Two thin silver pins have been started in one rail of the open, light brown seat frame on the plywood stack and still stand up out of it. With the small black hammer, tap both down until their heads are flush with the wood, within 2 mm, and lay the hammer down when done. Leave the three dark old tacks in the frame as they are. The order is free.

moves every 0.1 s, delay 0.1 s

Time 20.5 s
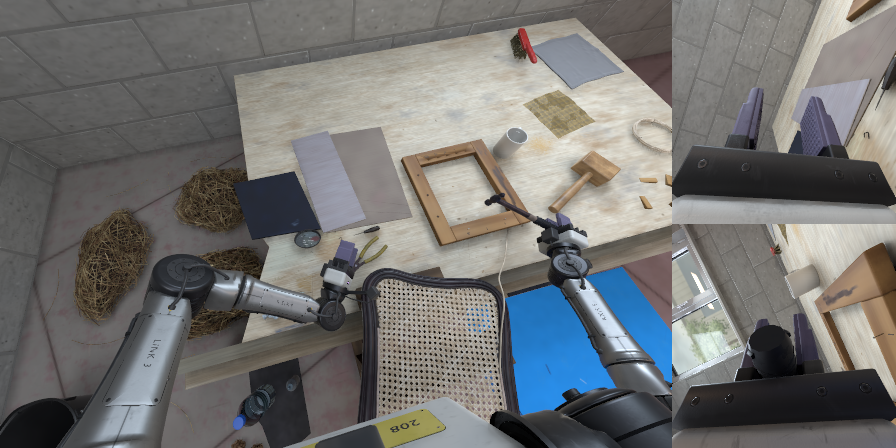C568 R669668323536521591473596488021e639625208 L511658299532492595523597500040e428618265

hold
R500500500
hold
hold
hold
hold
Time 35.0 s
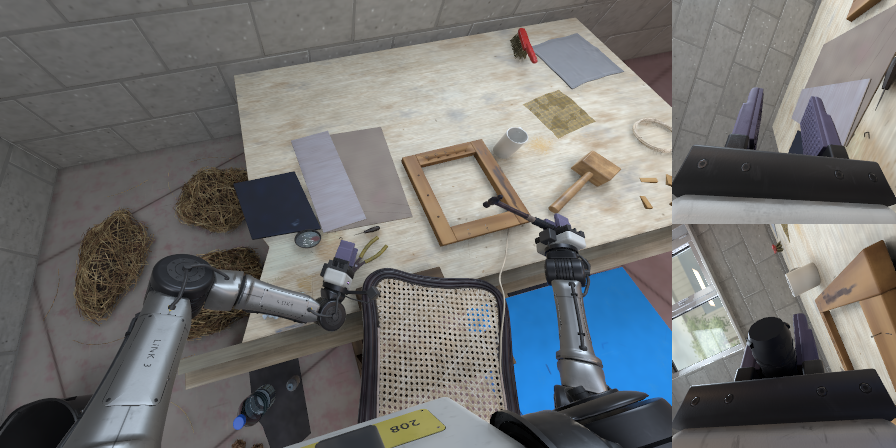C568 R667668323535519592476596489021e621641207 L511658299532492595523597500040e428618265

R502577485487493467500
R497565487490494475500
R494491502503501509500
R499440513509506527500
R504475505502502508500
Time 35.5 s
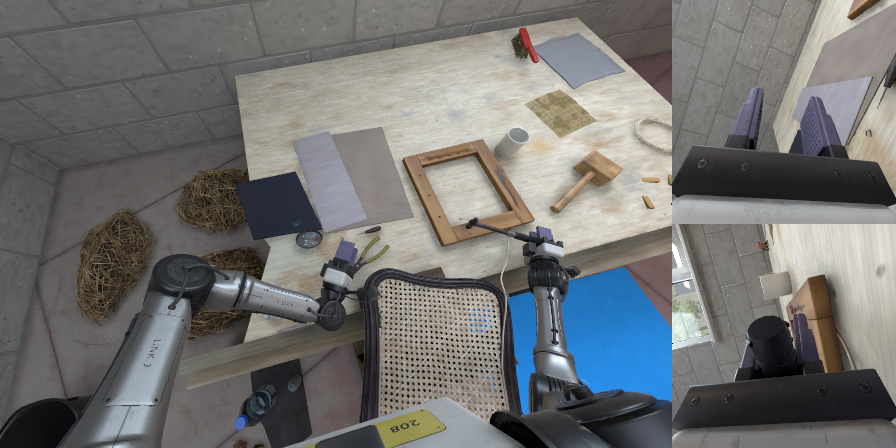C568 R666681320534519592491598483022e614647211 L511658299532492595523597500040e428618265

R505546489490495476500e481513513
R497552487491495478500e479515512
R490485502504502510500
R495445512508506526500
R505485504501501504500
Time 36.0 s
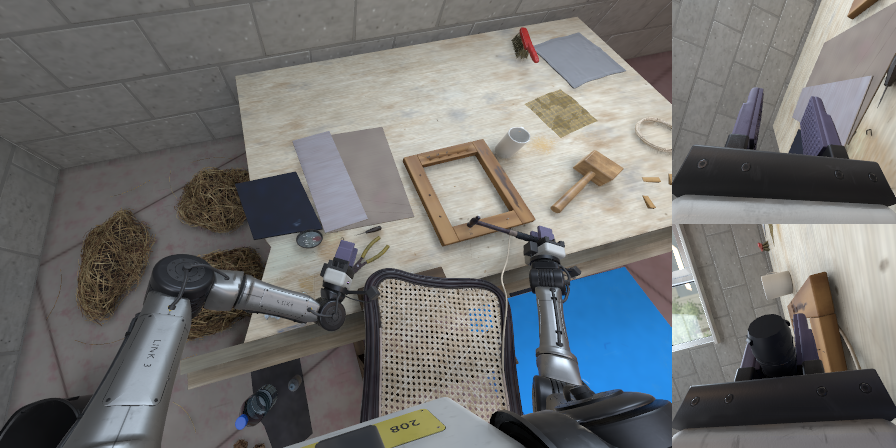C568 R666680320535519592489598484022e616646210 L510658299531493595523597500040e429618265

R508552491490494473500
R498545492492495481500
R489476506505502515500
R494446511508505524500
R504495501499500499500
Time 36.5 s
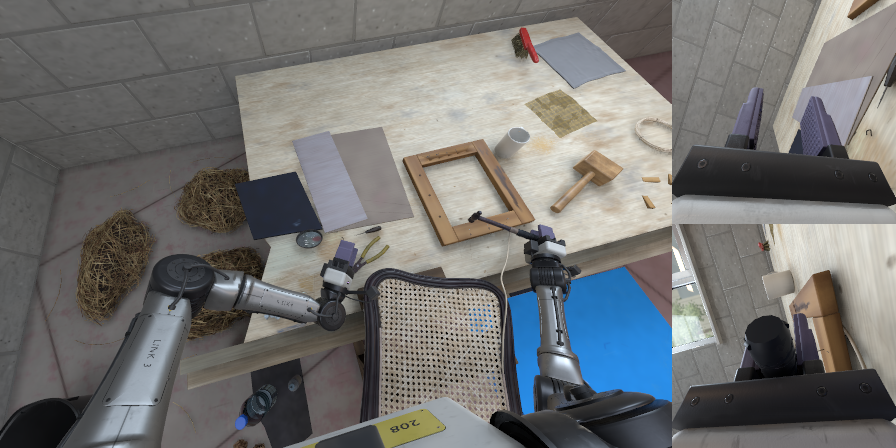C568 R666679321534519592488598484022e616646210 L510658299531493595523597500040e429618265

R508555488489494472500
R498533493494497486500
R491464508508505521500
R495452511507505522500
R506508499498498495500
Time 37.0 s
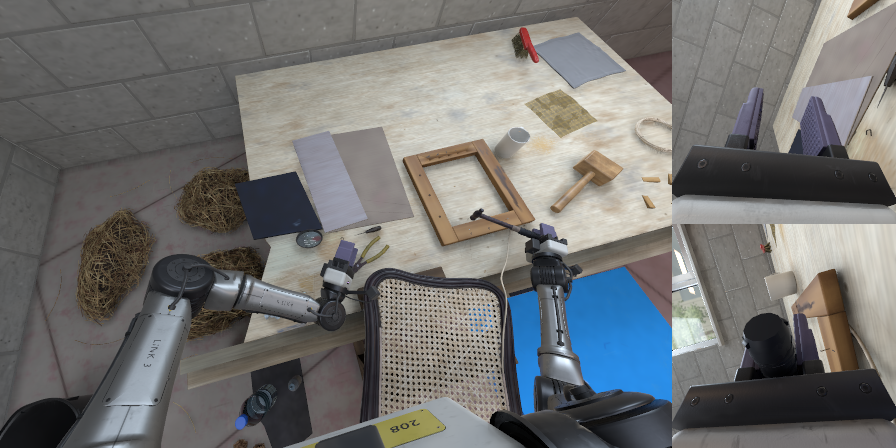C568 R666677321535519592486598485022e616646210 L511658299532493595523597500040e429618265

R509560487489493471500
R498527493496497490500
R491460507508505523500
R496452509508505522500
R505511497497498493500
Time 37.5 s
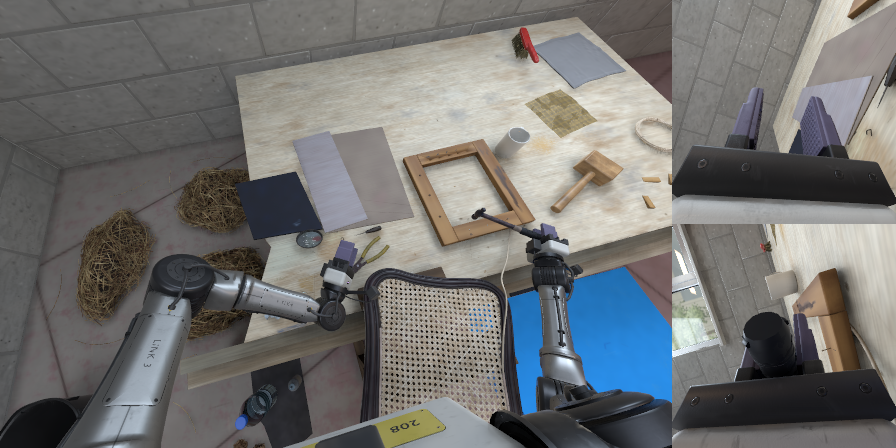C568 R666677321534519592485598485021e617645210 L511658299532493595523597500040e429618265

R505560486489494472500
R496520495497498493500
R491452511509505524500
R497436515510506529500
R504463509506503516500
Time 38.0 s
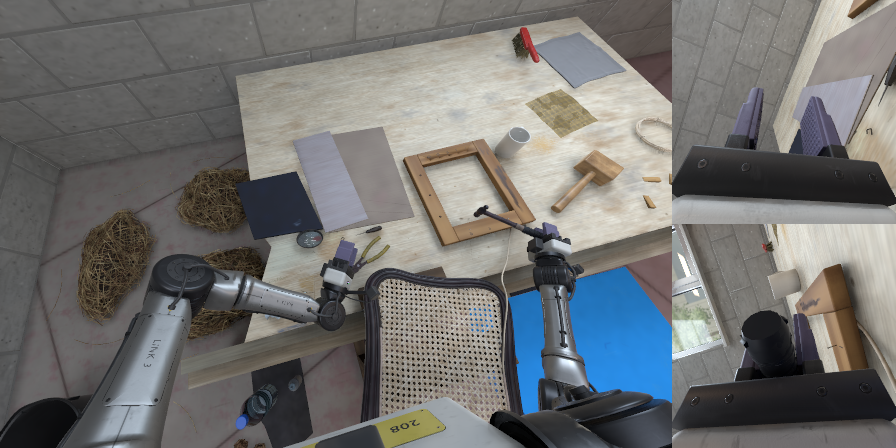C568 R666675321535519592482597486022e617645209 L511658299532493595523597500040e429618265

hold
hold
R494502500500500501500
R498500500
R503498501
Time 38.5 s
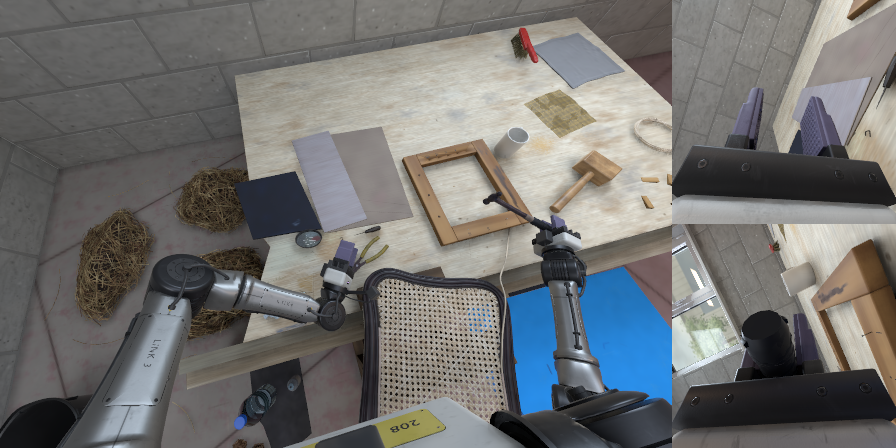C568 R666671323535520592475596489021e621642207 L511658299532493595523597500040e428618265

hold
hold
hold
hold
R495500501501494503500
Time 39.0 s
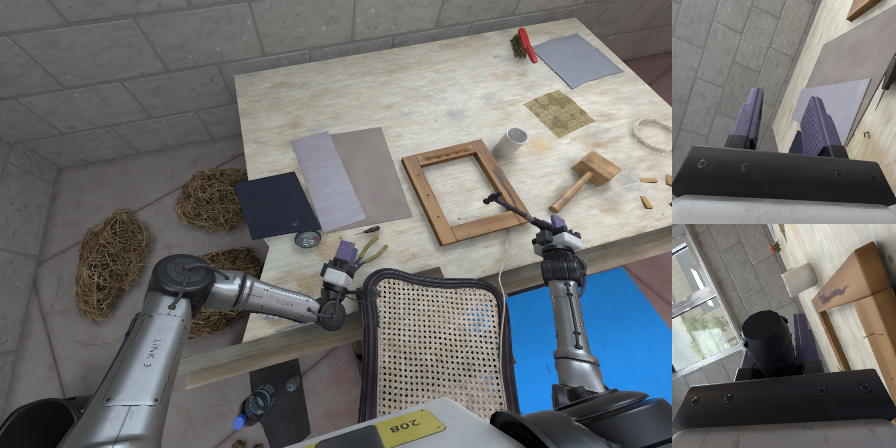C568 R666670323535520592475596489021e621642207 L511658299532492595523597500040e428618265

R492505500499489501500
R496538492494488484500
R500574483490490465500e469525519
R495550489494495479500
R492476506504503514500
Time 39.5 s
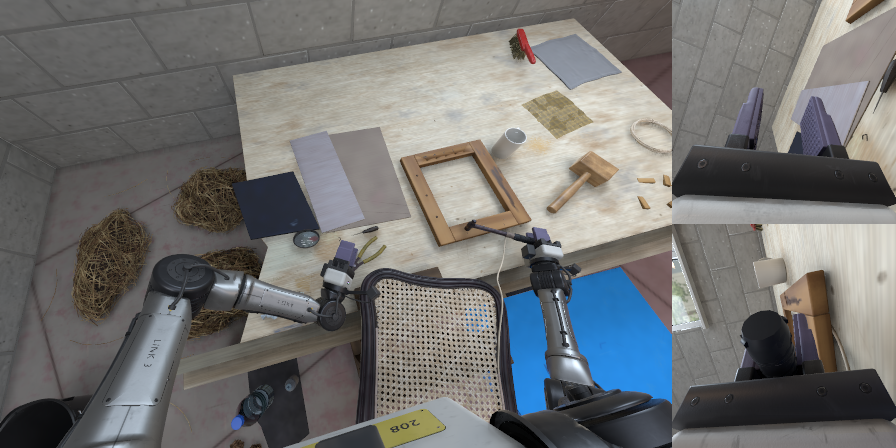C568 R665689319524520595505597478025e619643210 L512658299532492595524597500040e427618265

R497441514506506526500
R505487504500501503500 L506500500
R507553490492494473500
R498545491494495480500
R491478505504503514500
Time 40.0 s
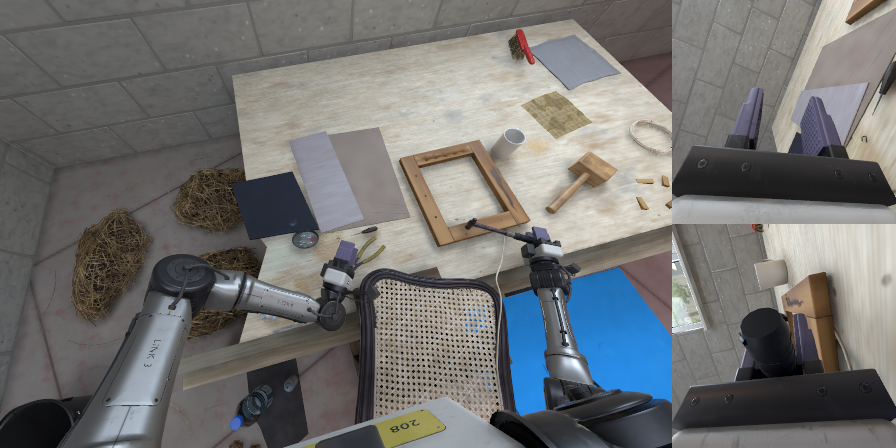C568 R665689319524520595505597478024e618643210 L512658299532492595524597500040e427618265

R496443512505506526500
R505487503500500502500
R508553489492494472500
R498545490494496480500
R489478505504503514500
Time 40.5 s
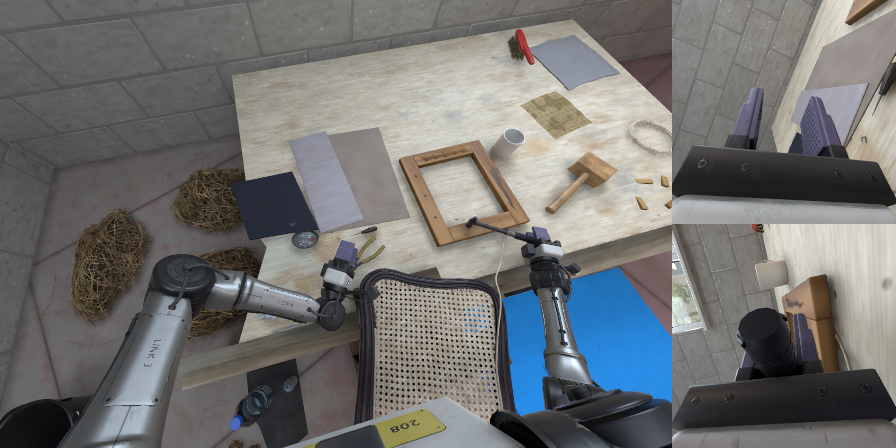C568 R665688319525520595505597478024e618644210 L512658299532492595524597500040e427618265

R495443512506506527500
R506487502500500503500
R510552488492494472500
R499545489494495480500
R488479504503502514500
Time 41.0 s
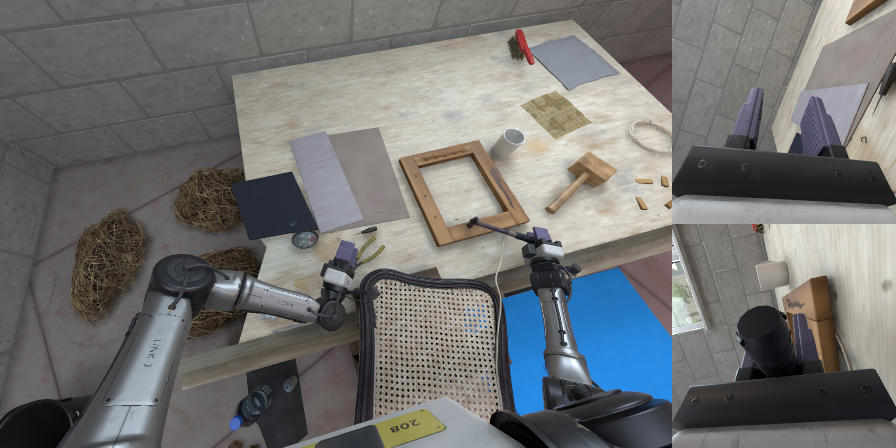C568 R666688319525520595505597478024e617644210 L512658299532492595524597500040e426618265

R494435514506507531500
R503446513506505525500
R507478506
hold
hold
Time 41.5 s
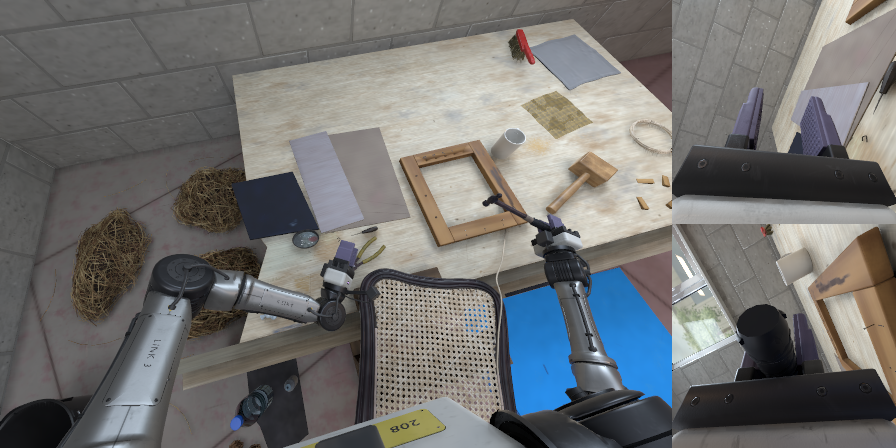C568 R665669323525521595474596486021e626637206 L512658299532492595524597500040e427618265

hold
hold
hold
hold
hold
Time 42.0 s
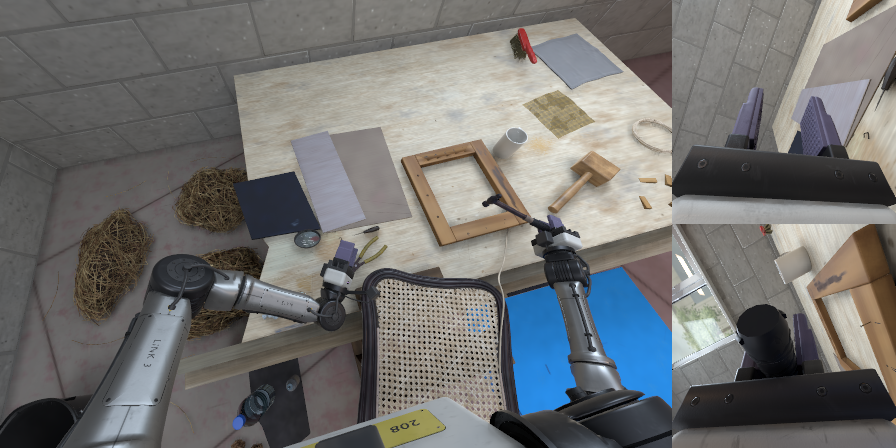C568 R664670323525521595474596486021e626637206 L512658299532492595523597500040e427618265

R496505500502497505500
R497514499503493504500
R500541493499492487500
R500570487494492467500e468529522
R494557489495495475500e473523518
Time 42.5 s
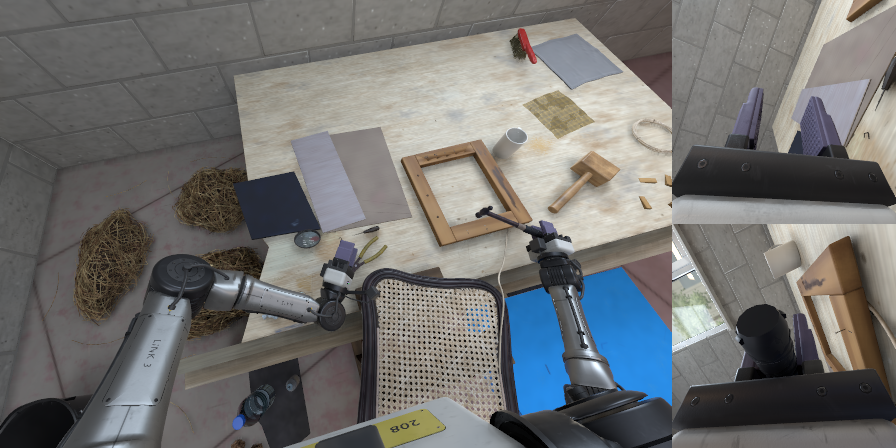C568 R664682321518519597487598483021e625638208 L512658299532492595524597500040e427618265

R494491502501502508500
R500441512504506529500
R504469506502503513500
R503536492495496480500
R494563486493494470500
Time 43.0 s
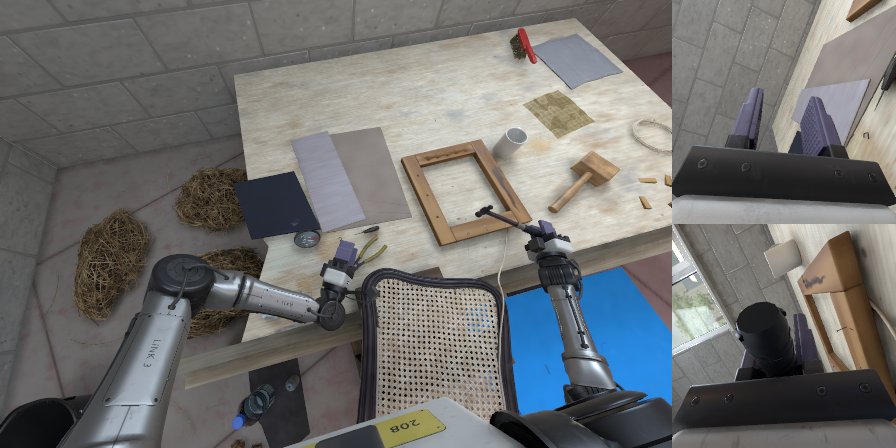C568 R663680321518519597483597484021e624638208 L512658299532492595524597500040e427618265

R489508497500499498500
R497448509504505526500
R506454507503504519500
R507518495497498488500
R499564486494494469500
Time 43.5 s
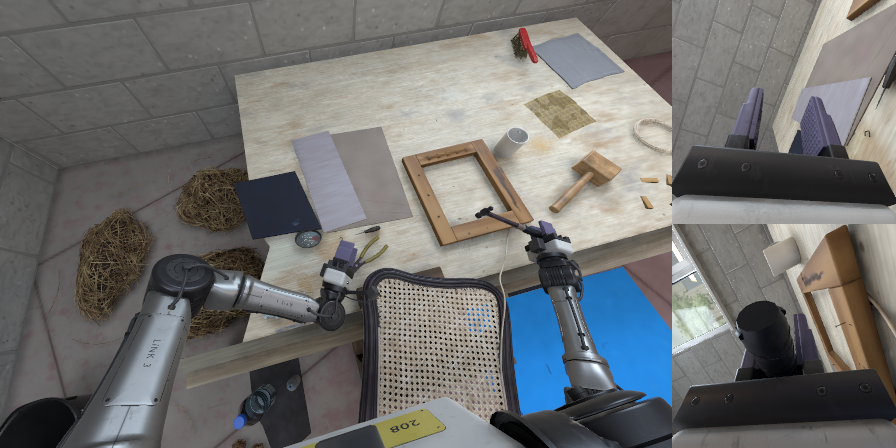C568 R663679321518519597480597485021e625638208 L512658299532492595524597500040e427618265

R489522494498498492500
R493455508504505524500
R505432513505506531500
R511456509503503519500
hold
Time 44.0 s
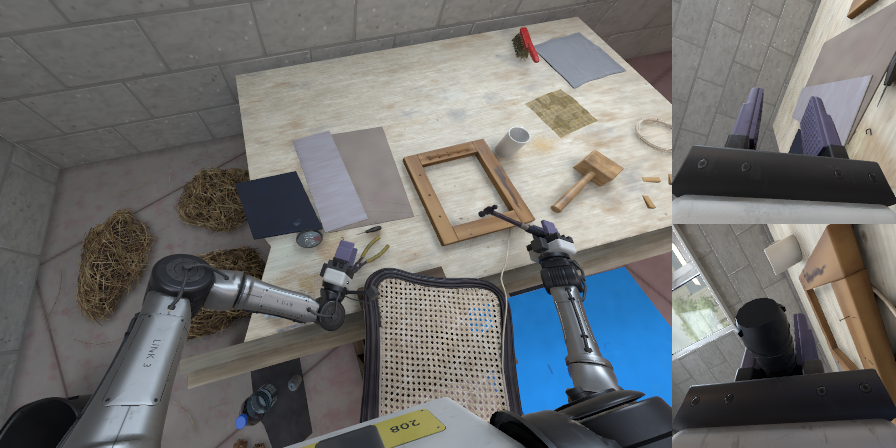C568 R662673322518519597470595487021e626637207 L511658299532492595523597500040e427618265

R495501501500500501500
hold
hold
hold
hold
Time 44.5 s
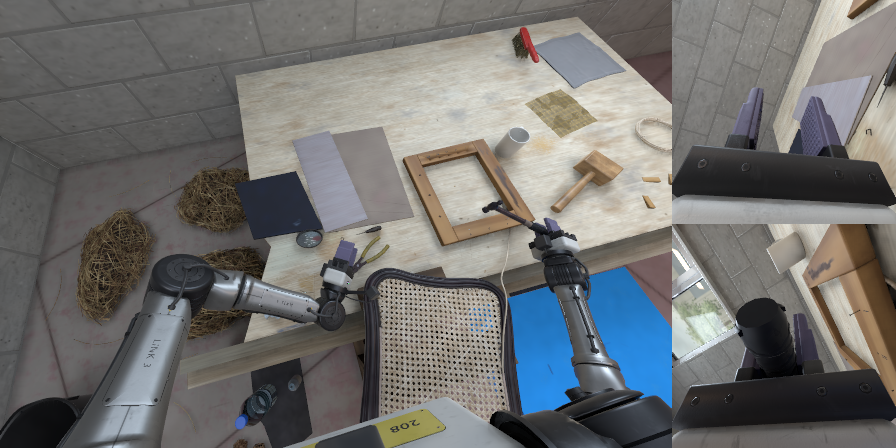C568 R662673322518519596469594487021e628636206 L511658299532492595523597500040e428618265

hold
hold
hold
R499535495497497484500
R500570490494494466500
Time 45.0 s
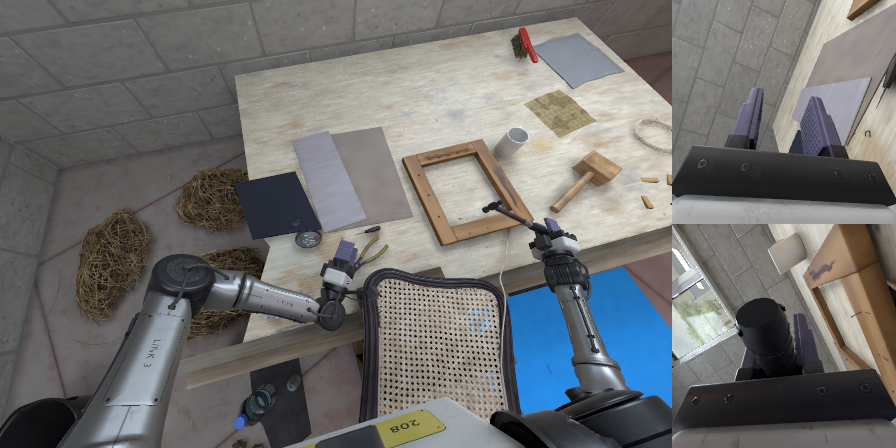C568 R662673322518519597471595487021e628636206 L511658299532492595523597500040e428618265

R495566490495495472500
R494498503501502506500
R501443512504507528500
R505462508502504516500
R504529496496497484500
